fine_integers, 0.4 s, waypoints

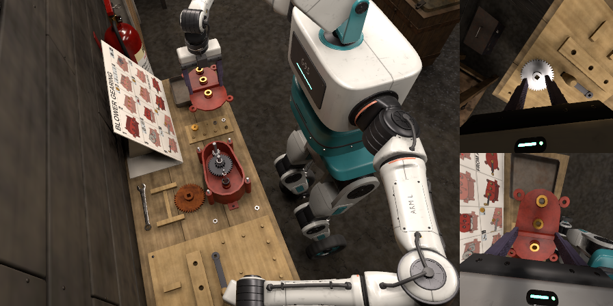R 383 -247 988, 0 0 -100, -100 -2 0, 96. L 438 460 881, 0 0 -100, 73 -68 0, 46. Base. Camera 459 559 1824, -8 -52 -85, -96 27 -7
38273,-24684,98819,-22473,21941,-19,9575,43767,45978,88113,-28771,-12569,-19,4638,0,0,0

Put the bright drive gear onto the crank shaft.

38255,-24653,99227,-22483,21951,-57,8574,44115,45909,85346,-27643,-14939,-78,4638,-3,0,0
